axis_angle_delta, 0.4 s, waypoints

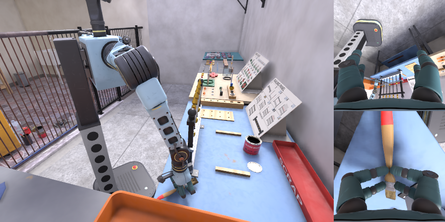R 146 -570 15, 7 0 -100, 10 100 0, 1, tips 18 -8 108, 19 8 108, -19 17 107, -19 -14 108. L 340 438 304, 1 -38 -93, 100 3 0, 112, tips 18 66 131, 19 -66 131, -19 -66 131, -19 66 131. Base. Camera -113 -924 618, 44 77 -47, 86 -51 -3

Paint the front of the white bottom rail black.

right position: 0.6 -0.7 -1.7; rotation: -0.63 -0.77 -0.09 0.9; gripper: 0.0; thumb: 0.0 1.1 -1.2; index: 0.0 -1.2 -0.9; middle: 0.0 -1.5 -1.0; ring: 0.0 1.6 -1.6
left position: 0.0 0.1 0.0; thumb: 0.0 0.0 0.0; index: 0.0 0.0 0.0; middle: 0.0 0.0 0.0; ring: 0.0 0.0 0.0
base: 0.0 0.0 0.0
